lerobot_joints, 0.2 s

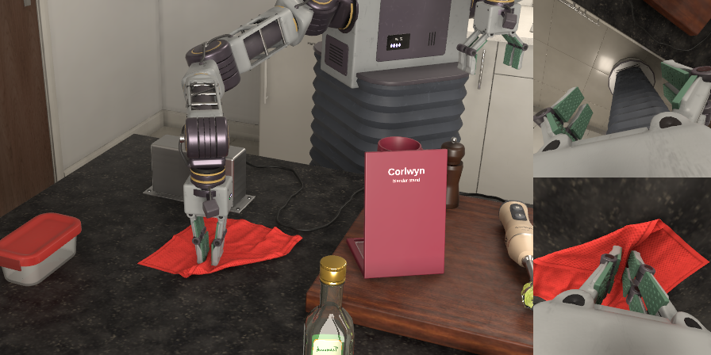R joints 52 66 -44 56 73 -90 16, 563 -711 20, 1 1 -100, -53 -85 -2, 14. L joints 128 25 -105 109 -57 82 -103, 430 -6 270, 0 0 -100, 0 -100 0, 112. Torso joints 380. Camera 1790 -1124 761, -84 36 -41, 39 92 2
{"right_j1.pos": 51.9, "right_j2.pos": 66.2, "right_j3.pos": -43.9, "right_j4.pos": 55.9, "right_j5.pos": 73.1, "right_j6.pos": -89.9, "right_j7.pos": 15.7, "right_grip.pos": 13, "left_j1.pos": 127.9, "left_j2.pos": 25.1, "left_j3.pos": -105.2, "left_j4.pos": 108.9, "left_j5.pos": -57.0, "left_j6.pos": 82.0, "left_j7.pos": -103.2, "left_grip.pos": 100, "t1.pos": 379.9}

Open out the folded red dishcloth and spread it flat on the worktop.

{"right_j1.pos": 51.9, "right_j2.pos": 66.2, "right_j3.pos": -44.0, "right_j4.pos": 55.8, "right_j5.pos": 73.0, "right_j6.pos": -89.8, "right_j7.pos": 15.7, "right_grip.pos": 13, "left_j1.pos": 127.9, "left_j2.pos": 25.1, "left_j3.pos": -105.2, "left_j4.pos": 108.8, "left_j5.pos": -57.0, "left_j6.pos": 82.0, "left_j7.pos": -103.2, "left_grip.pos": 100, "t1.pos": 379.9}
